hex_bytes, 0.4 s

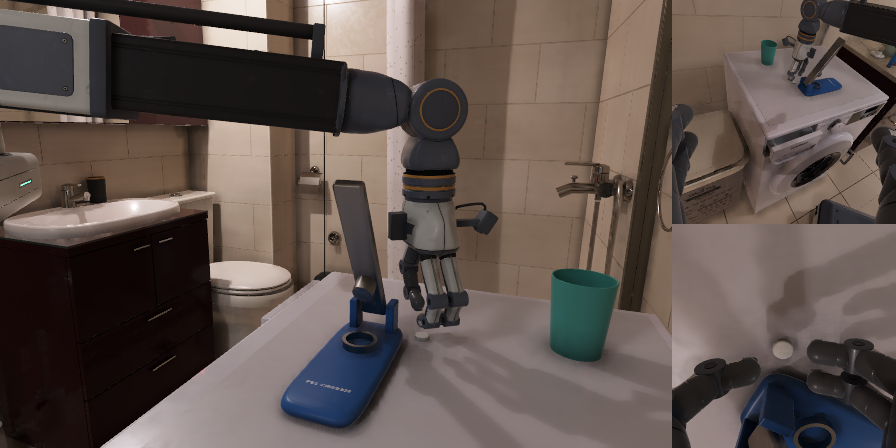R 109 223 500, 2 100 1, 19 1 -98, 30, tips 0 -24 130, 12 23 130, -12 23 131. L -137 -46 943, 53 39 -75, -78 -12 -61, 126, tips 0 75 145, 12 -74 147, -12 -74 147. Camera 1106, 0 21 98, 100 0 0

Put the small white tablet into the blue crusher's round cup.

7E07F480E8037C780FC2D800800800800800800800800800800800800800800800000800800800800800800800800800
